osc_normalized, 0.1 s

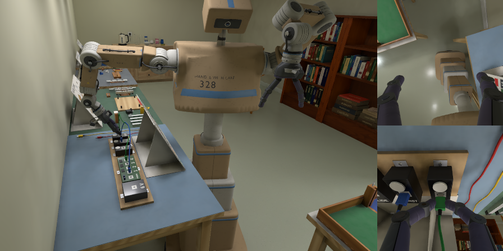R -92 -514 73, -11 56 -82, -98 -20 -1, 12, tips 0 -14 145, 0 15 146. L 380 152 417, 0 0 -100, 0 -100 0, 126, tips 0 75 146, 0 -74 147. Base. Camera 1165 -272 705, -90 11 -43, 10 99 4

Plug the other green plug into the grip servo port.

[0.000, 0.000, -0.010, 0.000, 0.000, 0.000, 1.00, 0.000, 0.007, -0.006, 0.000, -0.007, -0.006, 0.000, 0.000, 0.000, 0.000, 0.000, 0.000, -1.00, 0.000, 0.000, 0.000, 0.000, 0.000, 0.000, 0.000, 0.000, 0.000]
